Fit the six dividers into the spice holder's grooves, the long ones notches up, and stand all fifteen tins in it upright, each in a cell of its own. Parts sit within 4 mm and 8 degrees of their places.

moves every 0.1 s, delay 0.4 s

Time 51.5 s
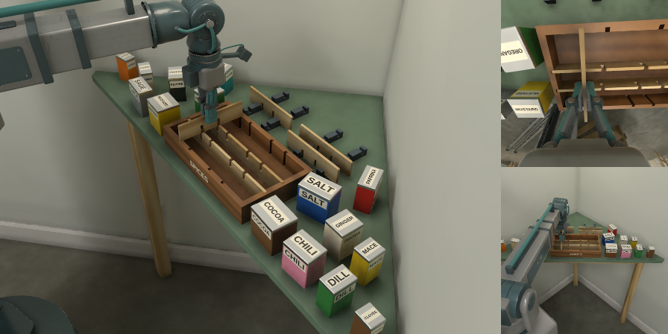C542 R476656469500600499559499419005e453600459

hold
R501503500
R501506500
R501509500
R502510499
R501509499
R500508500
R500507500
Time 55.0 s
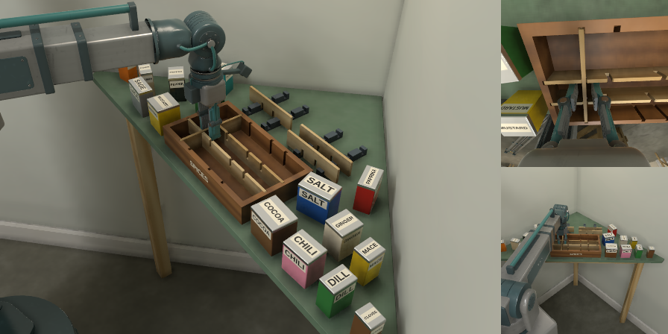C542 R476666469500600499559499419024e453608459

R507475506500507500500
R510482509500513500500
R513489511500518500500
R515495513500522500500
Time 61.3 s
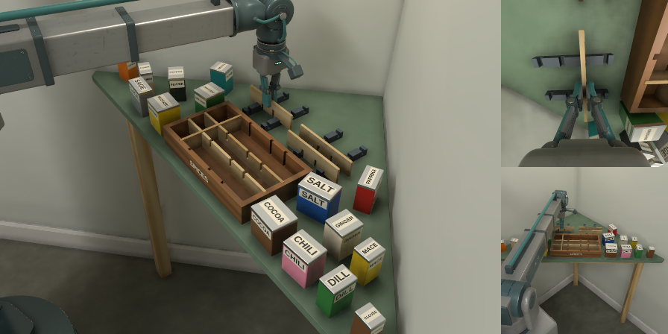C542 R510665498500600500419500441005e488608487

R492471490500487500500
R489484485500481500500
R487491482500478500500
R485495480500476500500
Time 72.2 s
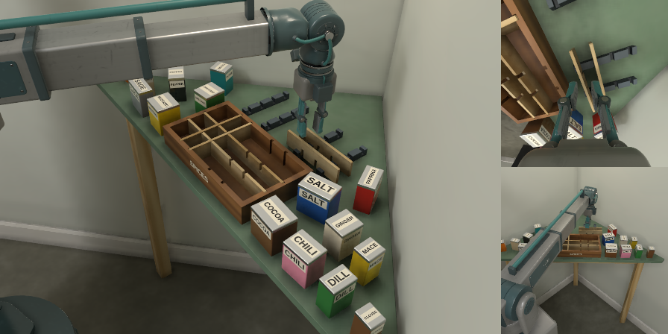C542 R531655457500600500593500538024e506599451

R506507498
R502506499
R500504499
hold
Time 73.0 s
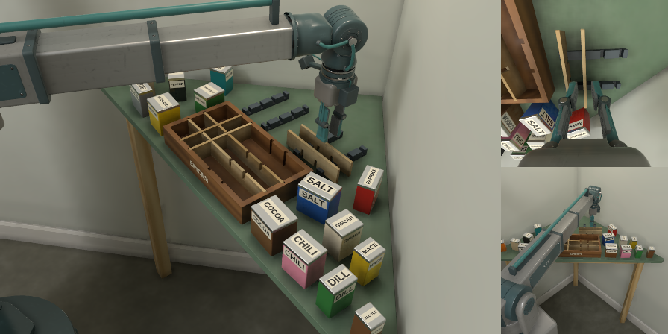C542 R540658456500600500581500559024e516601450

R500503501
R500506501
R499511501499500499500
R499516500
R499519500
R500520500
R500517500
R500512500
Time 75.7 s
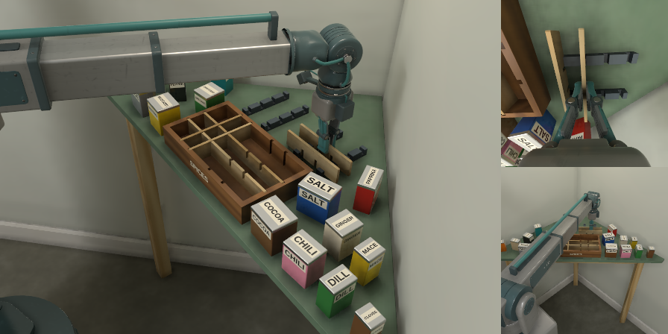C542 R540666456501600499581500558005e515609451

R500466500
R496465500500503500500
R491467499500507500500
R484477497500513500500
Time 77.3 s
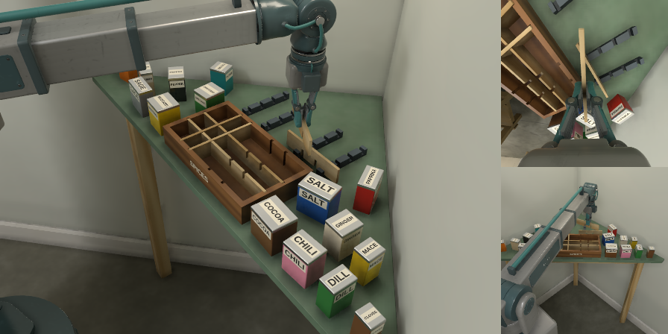C542 R523647453500600499600500507005e498592447

R475500495500524500500
R474500495500524500500
R474500494500524500500
R474501493500524500500
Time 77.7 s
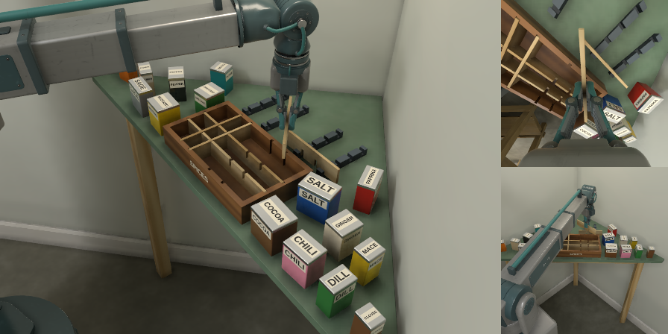C542 R516647451500600499599500483005e492592446

R474501493500524500500
R474500493500524500500
R474500493500524500500
R477500494500522500500
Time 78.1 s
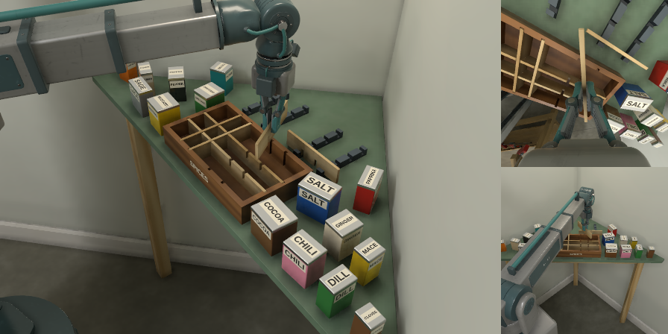C542 R508647449500600499590500457005e484592444

R480501495500520500500
R485503497500516500500
R489506498500511500500
R493512499500506500500
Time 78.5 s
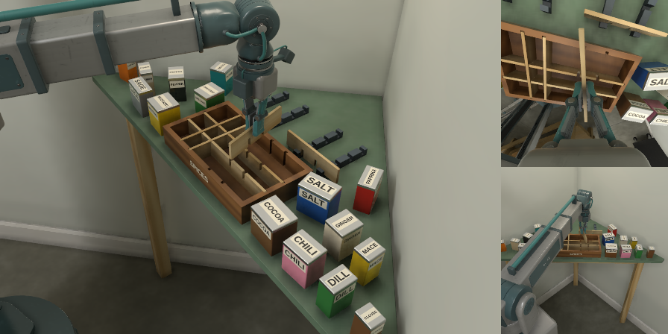C542 R500648447500600499576500434005e475593441

R496516499
R499516500
R500513500
R501508501
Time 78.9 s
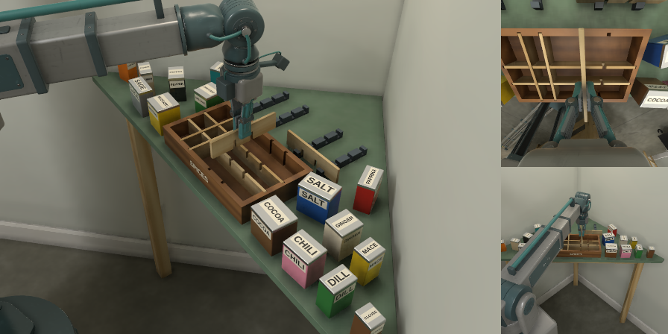C542 R494648445500600499561500421005e470593440

hold
hold
hold
hold
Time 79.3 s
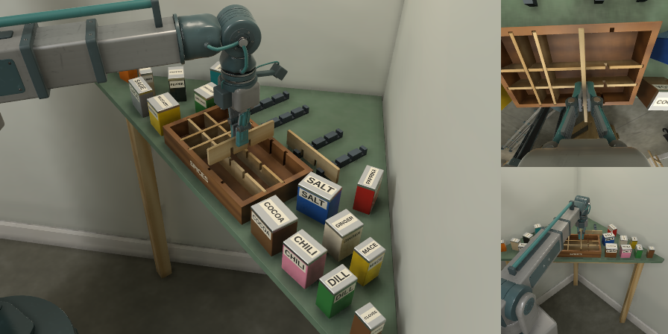C542 R493653445500600499559500420005e469598440

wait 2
R500501500501501500500
R500502499
R500503499
R500504500500500501500
R500504500
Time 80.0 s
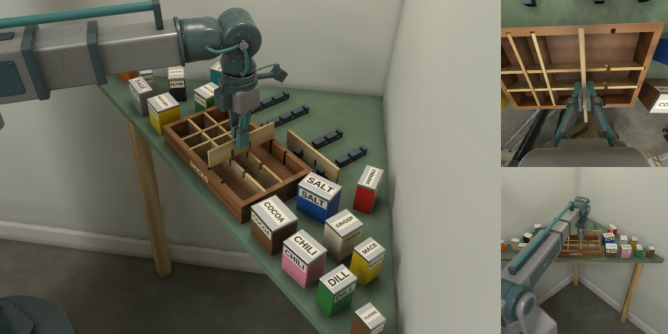C542 R493654446500600499559500420005e469598440

R499504500
R499504499
R499504499500501500500
R499503500
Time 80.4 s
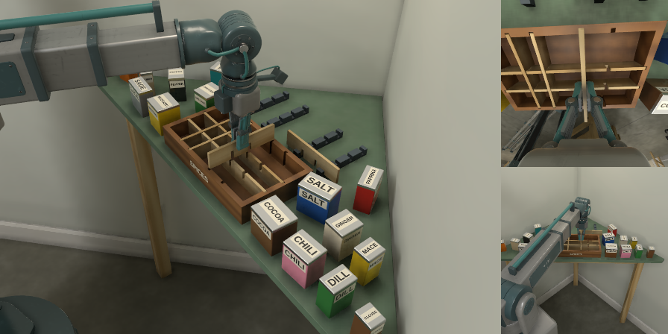C542 R493655445499600500559500419005e469599440

hold
R499501501
hold
hold
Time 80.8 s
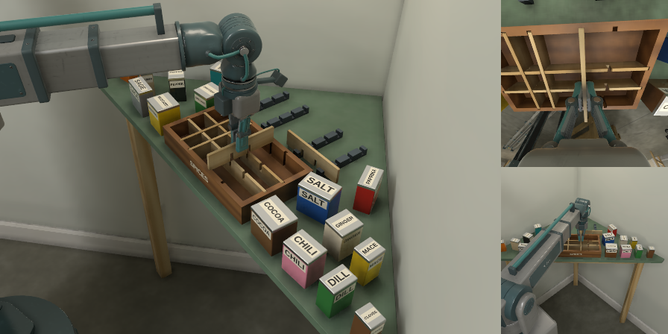C542 R493657445499600500559501419005e469600440

hold
hold
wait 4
R500503501
R500505501
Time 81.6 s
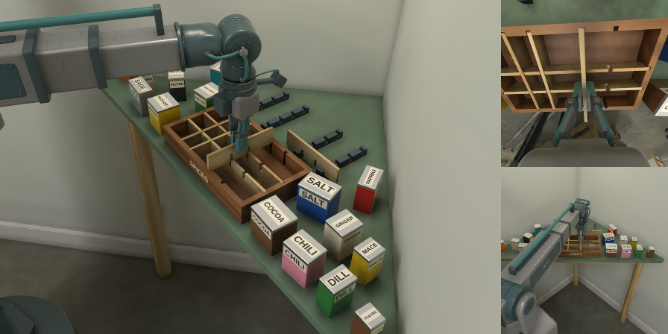C542 R493657445499600500558500419005e469601440

R500508501
R500509501
R500509501
R501508501
R501507501
R501507500
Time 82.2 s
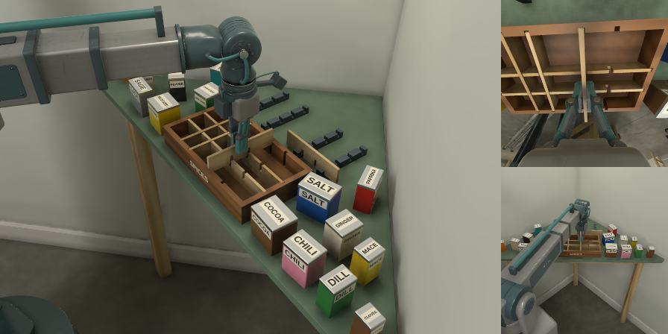C542 R493659446499600500558500419005e469602440

R500507500
R499507500500500500500
R499509500
R498510500
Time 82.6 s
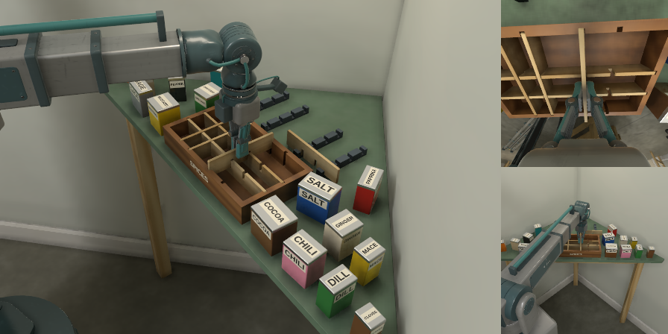C542 R493661446499600500559500419005e469604440

R498510500
R499509501
R499506501
hold
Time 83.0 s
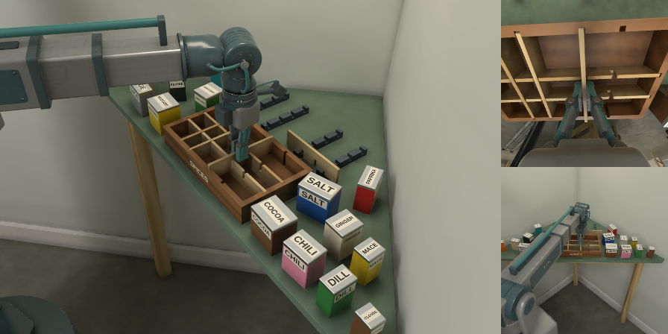C542 R493664446499600499559500419005e469606440

hold
hold
hold
hold
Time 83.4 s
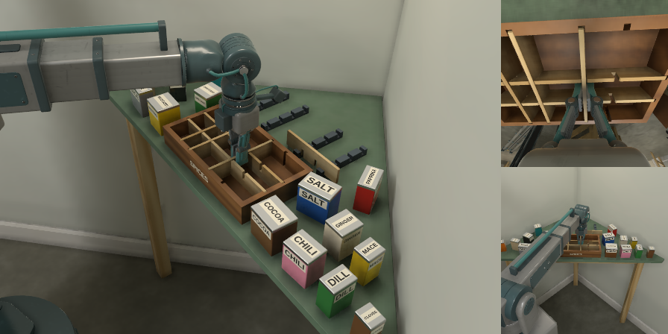C542 R493666445499600499559500419005e469608440

hold
R499501501500500501518
hold
hold
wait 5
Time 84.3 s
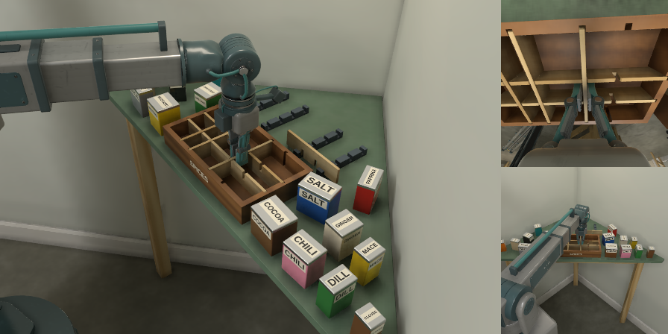C542 R492666446499600500559500419012e469609440

R500496500
R500492500
R501483499
R501476499
R504473500500503500500
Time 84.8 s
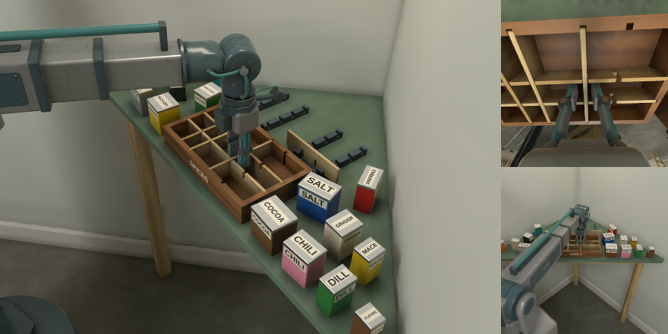C542 R492666446498600499559501419024e469609440

R508475501500506500500
R512483502500513500500
R515491503500518500500
R517496504500522500500
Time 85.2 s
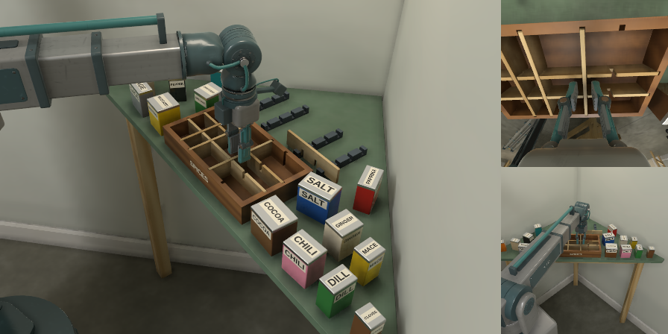C542 R493661446498600499559501419024e469605440

R518499504500523500500
R519500504500523500500
R519501504500524500500
R520501504500524499500
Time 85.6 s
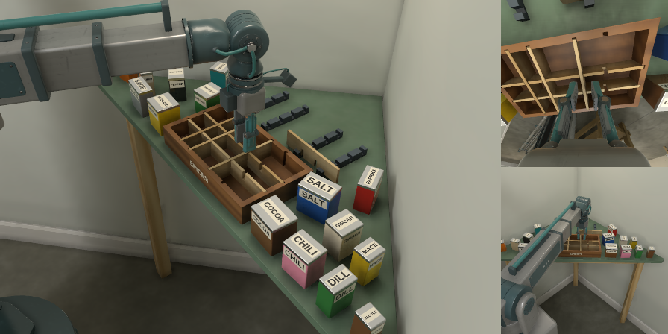C542 R496655446498600500546500411024e472599441

R520501505500524499500
R521500505500524499500
R521500505500524500500
R521499504500524500500
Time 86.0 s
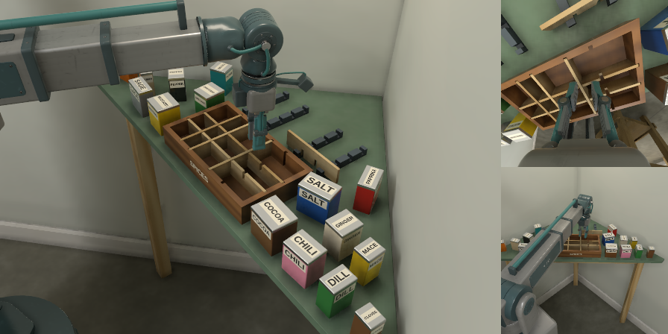C542 R502655448498600500522500402024e478599442

R521499504500523500500
R520499504500523500500
R520500504500524500500
R520500503500524500500
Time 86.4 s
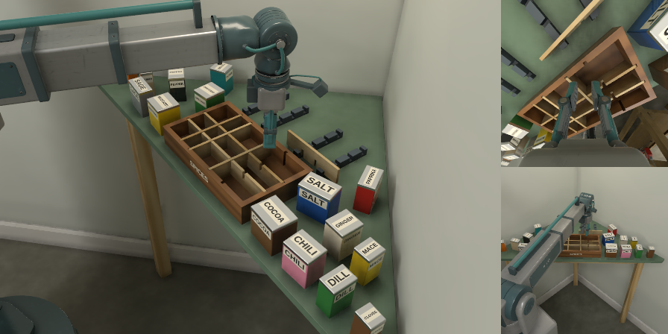C542 R509655449499600500495500400024e484599443

R521500503500524500500
R521500503500524500500
R521500503500524500500
R520500503500524499500
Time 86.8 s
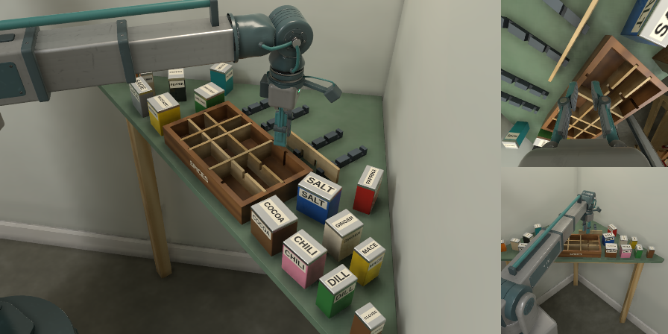C542 R516655451499600501468500405024e491599445

R520500504500523499500
R519500504499522499500
R518500504500521500500
R515501504500518500500
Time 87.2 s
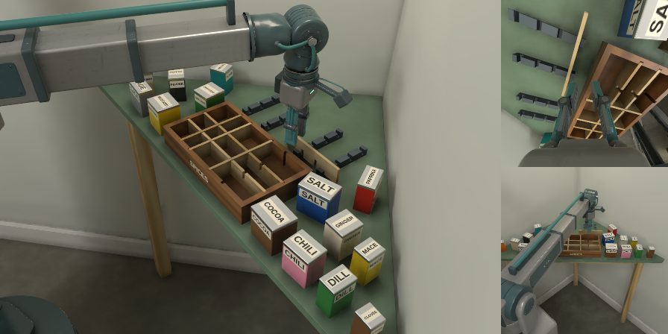C542 R523655452499600501444500417024e498599446

R511503503500514500500
R506506502
R503507501500504500500
R501506501
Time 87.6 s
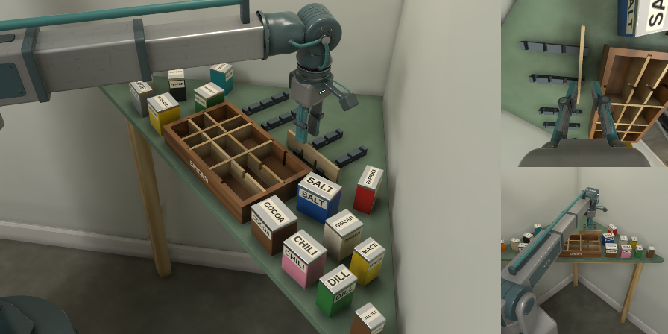C542 R529655453500600501425500433024e504599447

hold
R500501500
hold
hold
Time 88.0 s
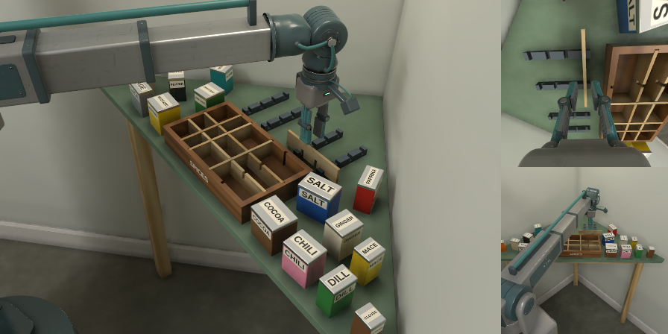C542 R531657454500600501419500441024e507600448

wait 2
R500503500
R500506500
R499512499
R499516498
R499520498
R499520499
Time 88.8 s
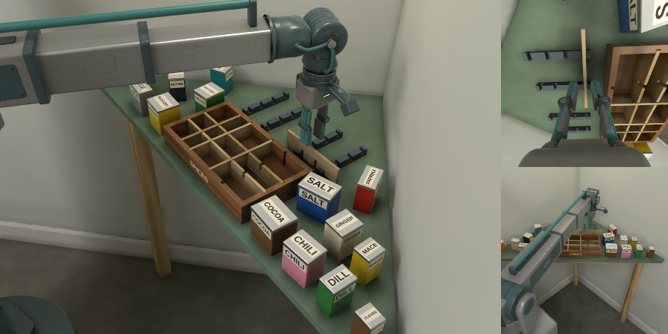C542 R531658454500600501419500441024e507602448

R500517499
R500512500
hold
R500503500
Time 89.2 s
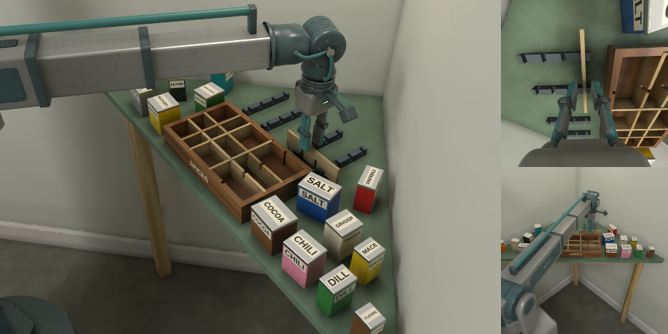C542 R531662453500600501419500441024e506605447

hold
hold
R500500500499500500476
hold
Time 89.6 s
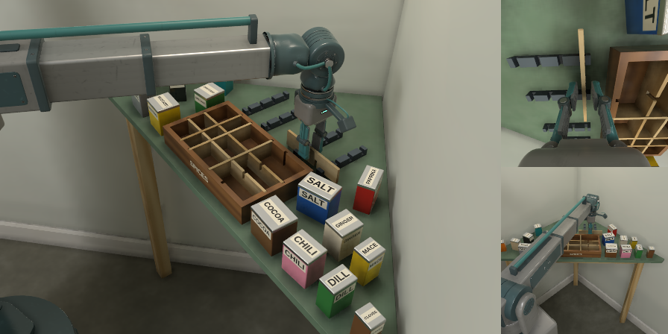C542 R531667453500600501419500441024e506609447

hold
R500500500500500500500
hold
hold
hold
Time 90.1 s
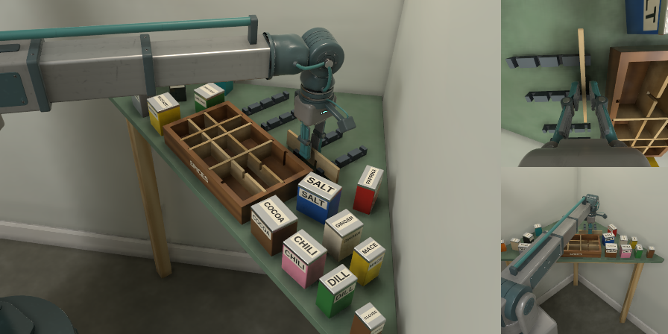C542 R531667453500600500419500441011e506609448

hold
R500497500
R500494499
R500491499
R500489500
R500486500
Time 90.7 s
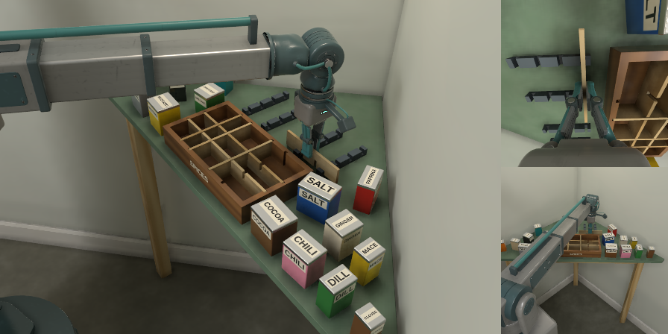C542 R531667453500600500419500441005e506609448

R500481500
R500473500
R499466500
R495464498500497500500
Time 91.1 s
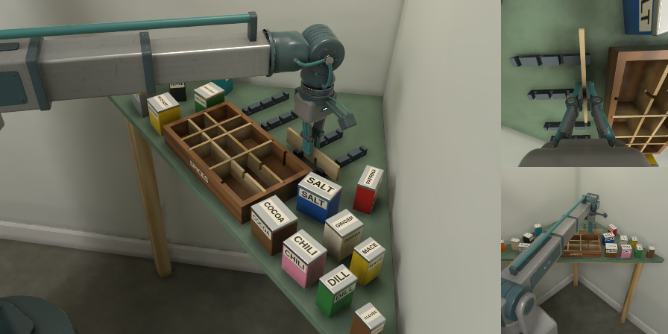C542 R531665453500600500419500441005e506607447

R491467497500493500500
R488476495500487500500
R488486493500481500500
R488493492500478500500
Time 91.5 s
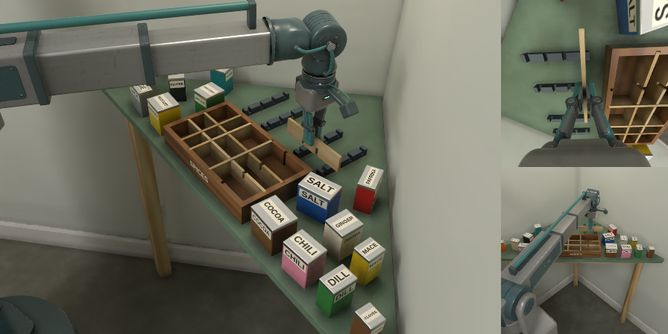C542 R531657453500600500419500441005e506601448

R487497490500476500500
R486498490500476500500
R485498491500476500500
R484498492500476501500
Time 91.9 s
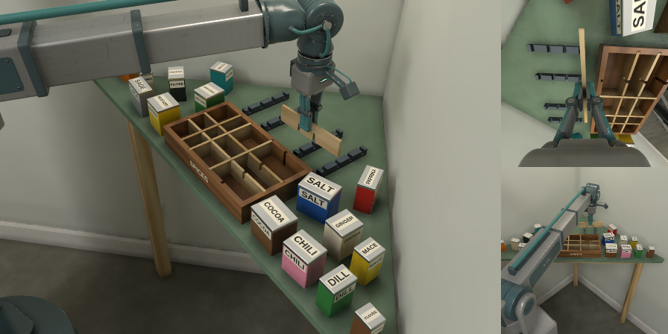C542 R528648452500600500427500432005e503593446

R483499492500476501500
R483499492500476500500
R483500491500476500500
R484500491500476500500
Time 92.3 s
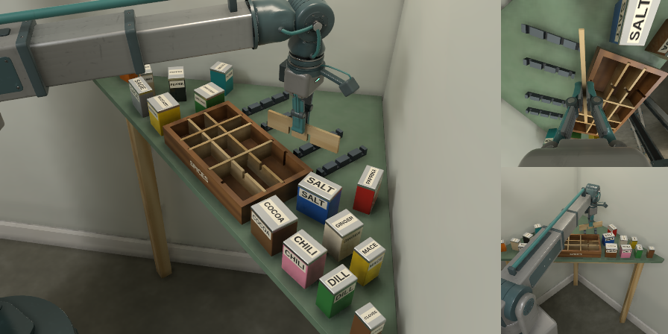C542 R523647449500600500447500415005e498592443

R484501491500476500500
R483501491500476500500
R483501491500476500500
R483501491500476500500
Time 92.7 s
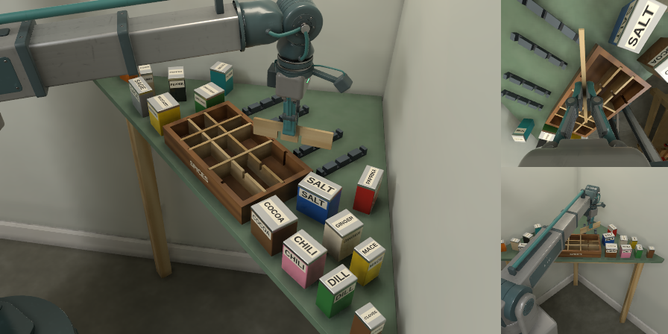C542 R517647445500600500475500403005e492592440

R483501492500476500500
R483501491500476500500
R483500491500476500500
R484499490500476500500
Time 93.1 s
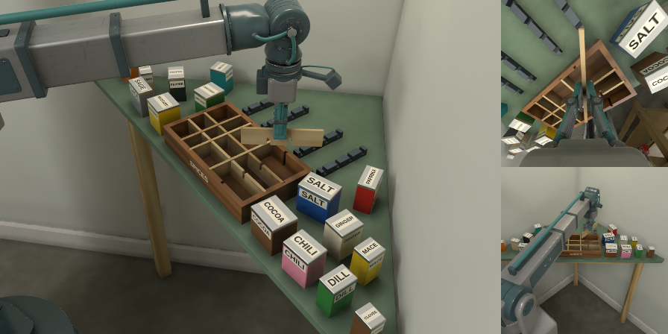C542 R512647443500600500499500400005e488592438

R485499491499476500500
R487500492499477500500
R489501493499480500500
R491504494500484500500
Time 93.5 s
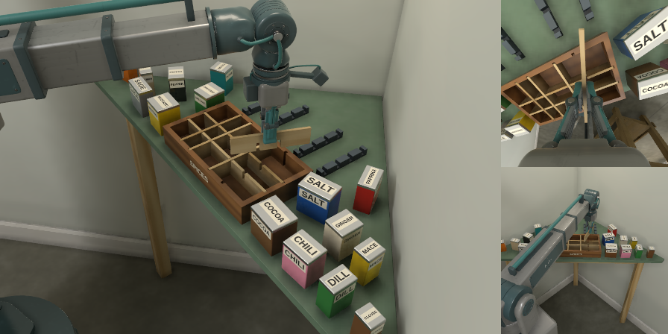C542 R507647440500600500526500403005e482592435

R492507495500488500500
R494513497
R497516499
R499517499
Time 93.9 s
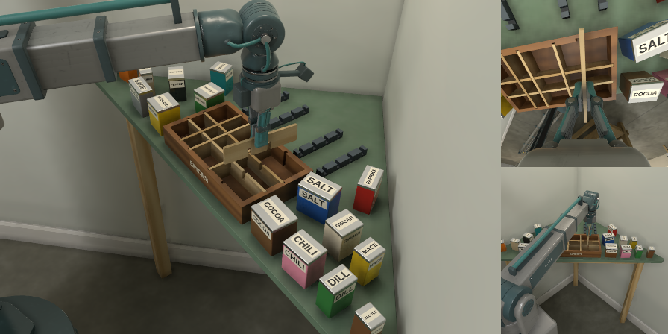C542 R502647437500600499550500413005e478592433

R500514500
R500509500
hold
hold
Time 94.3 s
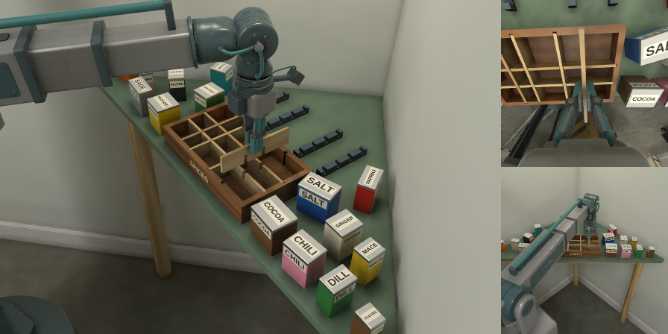C542 R500651436500600499559500419005e475596432

hold
hold
hold
hold
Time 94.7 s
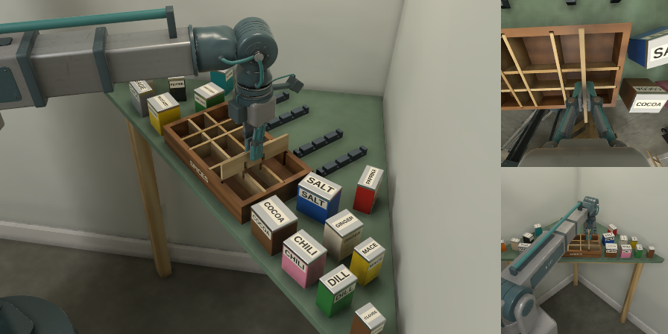C542 R500654436500600499559500419005e475598432

R500501500
R500503500
R500504500
R499505499
R499504499
R499504499
R499503500
R499503500
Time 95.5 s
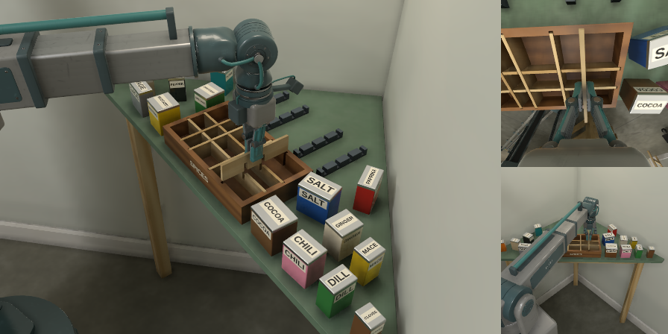C542 R500655436500600499559500419005e475599432

R500502501
hold
R500502500501500500500
hold
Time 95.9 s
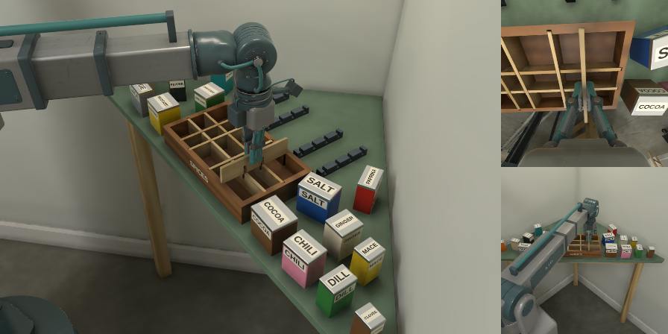C542 R500656436500600499559500419005e475600432

hold
hold
hold
R499502500
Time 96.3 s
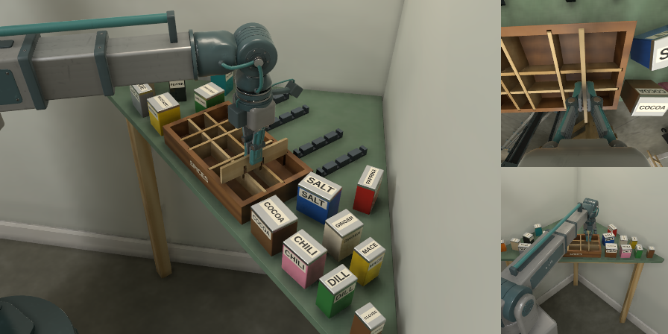C542 R500657436500600499559500419005e475601432

R499505501
R500508501
R500509501
R500509500
R500508500
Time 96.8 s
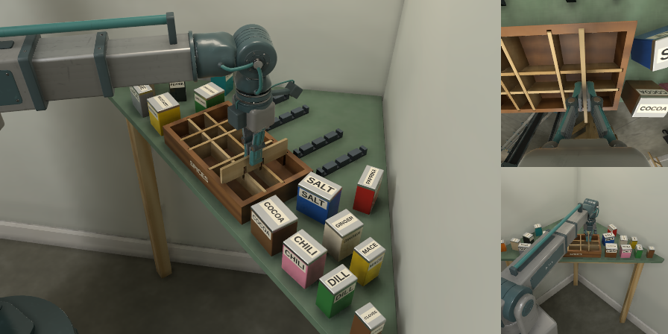C542 R500657436500600500559500419005e475601432

R500507500
R500506500
R500506500
R500507500
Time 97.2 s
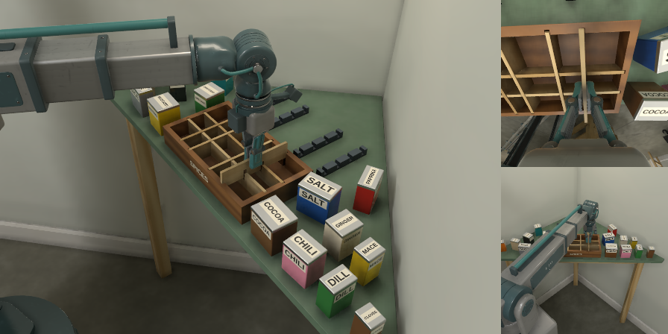C542 R500660436500600500559500419005e475603432

R500508500
R500510500
R500510500
R501509500
